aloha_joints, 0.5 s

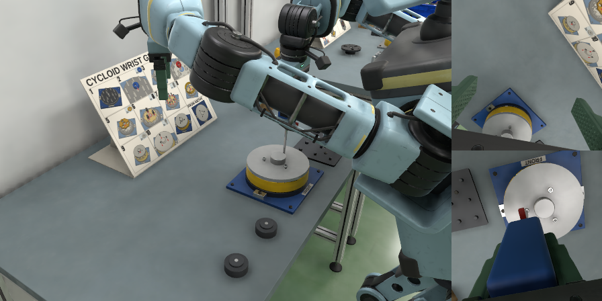R joints 127 18 -89 109 -75 90 91, 389 -18 226, 2 0 -100, -1 100 0, 42. L joints 133 19 -100 54 -72 99 71, 618 188 302, 0 0 -100, 60 -80 0, 110. Torso joints 450. Base. Camera 12 855 688, 46 -70 -54, -84 -54 0
[2.319, 0.338, -1.751, 0.940, -1.251, 1.734, 1.238, 1.00, 2.219, 0.314, -1.562, 1.905, -1.312, 1.572, 1.587, 0.38, 0.450, 0.000, 0.000, 0.000]

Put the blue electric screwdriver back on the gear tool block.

[2.319, 0.338, -1.751, 0.939, -1.251, 1.734, 1.238, 1.00, 2.216, 0.313, -1.566, 1.906, -1.314, 1.569, 1.595, 0.29, 0.450, 0.000, 0.000, 0.000]
